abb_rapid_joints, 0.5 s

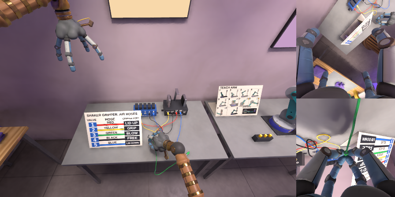R joints -21 -14 9 111 30 -51 -67, 597 -45 96, 61 50 -62, 7 74 67, 6, tips 0 -17 178, 19 3 178, 2 9 173, -9 -2 173. L joints 46 107 -78 76 -76 105 -57, 764 336 676, 0 0 -100, 0 -100 0, 195, tips 0 110 179, 110 0 179, 0 -110 179, -110 0 179. Torso joints 533. Base. Camera 119 -1 982, 72 -3 -69, -4 -100 0
T_ROB_R: MoveAbsJ [-21.0,-14.3,9.3,110.6,29.7,-51.2,-67.4], vmax, fine, tool0;
T_ROB_R: g_MoveTo 6.1;
T_ROB_R: Set_thumb [0.0,-17.2,177.8];
T_ROB_R: Set_index [18.6,2.9,178.3];
T_ROB_R: Set_middle [2.2,8.5,173.0];
T_ROB_R: Set_ring [-8.9,-2.4,173.1];
T_ROB_L: MoveAbsJ [46.0,106.6,-78.4,76.0,-76.4,104.8,-56.5], vmax, fine, tool0;
T_ROB_L: g_MoveTo 195.4;
T_ROB_L: Set_thumb [0.0,109.8,178.8];
T_ROB_L: Set_index [109.8,0.0,178.8];
T_ROB_L: Set_middle [0.0,-109.8,178.8];
T_ROB_L: Set_ring [-109.8,0.0,178.8];
Set_torso [533.4];
Set_base [0.0,0.0,0.0];

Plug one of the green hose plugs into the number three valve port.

T_ROB_R: MoveAbsJ [-18.0,-12.3,5.9,109.1,19.6,-47.9,-51.2], vmax, fine, tool0;
T_ROB_R: g_MoveTo 0.0;
T_ROB_R: Set_thumb [0.0,-6.1,171.7];
T_ROB_R: Set_index [2.6,-7.1,169.3];
T_ROB_R: Set_middle [0.0,3.0,169.3];
T_ROB_R: Set_ring [-3.9,-0.4,170.1];
Set_base [-0.2,-0.2,0.0];
